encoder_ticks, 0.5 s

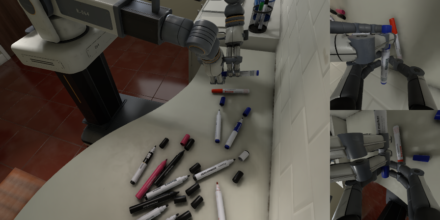R joints 6 82 93 34 -76 75, 602 -92 82, 18 53 -83, 10 -85 -52, 13, tips 0 -15 144, 12 15 146, -12 16 146. L joints -13 84 141 30 -65 -89, 649 -85 93, 22 -52 -82, 13 85 -51, 12, tips 0 15 145, 12 -14 146, -12 -14 146. Torso joints 593. Camera 657 -664 536, -31 58 -75, 93 36 -10
2114,2986,93,2437,1179,2898,13,0,-15,144,12,15,146,-12,16,146,1898,3005,141,2395,1307,1037,12,0,15,145,12,-14,146,-12,-14,146,593

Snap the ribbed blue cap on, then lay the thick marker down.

2115,2985,96,2438,1179,2896,0,0,16,126,12,-13,132,-12,-12,132,1898,3004,141,2395,1307,1037,0,0,-17,125,12,13,132,-12,13,132,593
